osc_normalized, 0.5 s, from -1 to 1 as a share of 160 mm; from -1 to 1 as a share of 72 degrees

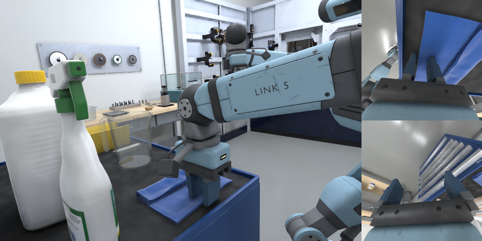R 499 -110 192, 0 0 -100, 0 100 0, 94. L 661 296 15, 1 0 -100, 73 -69 0, 26. Camera 678 667 244, 4 -98 -21, -100 -3 -8

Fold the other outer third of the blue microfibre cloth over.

[0.000, 0.000, 0.000, 0.000, 0.000, 0.000, -1.00, -0.002, 0.000, -0.003, -0.003, 0.003, 0.000, 0.61]
